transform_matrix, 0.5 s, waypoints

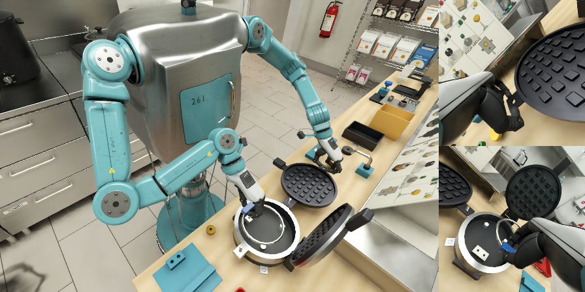R 387 -70 931, 2 0 -100, 100 -1 2, 12, tips 15 35 123, 21 61 125, 4 62 125. L 448 323 859, 2 0 -100, -100 1 -2, 14, tips 17 -27 107, 17 -67 108, 6 -45 63. Base. Camera 578 -393 1495, -53 52 -67, 68 73 4
right matrix: 0.011 1.000 0.019 0.387 1.000 -0.011 -0.005 -0.070 -0.005 0.019 -1.000 0.931; gripper: 0.012; thumb: 0.015 0.035 0.123; index: 0.021 0.061 0.125; middle: 0.004 0.062 0.125
left matrix: -0.012 -1.000 0.018 0.448 -1.000 0.012 0.002 0.323 -0.003 -0.018 -1.000 0.859; gripper: 0.014; thumb: 0.017 -0.027 0.107; index: 0.017 -0.067 0.108; middle: 0.006 -0.045 0.063
base: 0.000 0.000 0.000

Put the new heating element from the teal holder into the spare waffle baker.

right matrix: 0.011 1.000 0.026 0.387 1.000 -0.011 -0.003 -0.037 -0.003 0.026 -1.000 0.886; gripper: 0.000; thumb: 0.018 0.061 0.112; index: 0.020 0.042 0.117; middle: 0.004 0.052 0.121
left matrix: -0.010 -1.000 0.017 0.448 -1.000 0.010 0.001 0.323 -0.001 -0.017 -1.000 0.860; gripper: 0.000; thumb: 0.019 -0.040 0.100; index: 0.019 -0.054 0.102
